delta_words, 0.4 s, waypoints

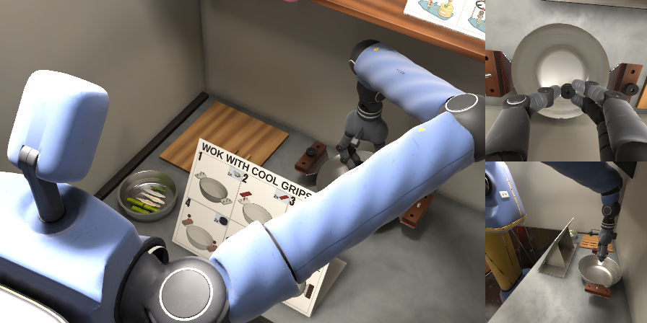R 291 1398 1298, 0 100 0, -83 0 55, 18, tips 0 -20 177, 15 19 178, -15 20 178. Base. Camera 1549, -1 73 68, 100 1 0

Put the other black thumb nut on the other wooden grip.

R right 112 down 3 near 67 tipaway 0 close 14t500506498i500496499m500495499 B500500500
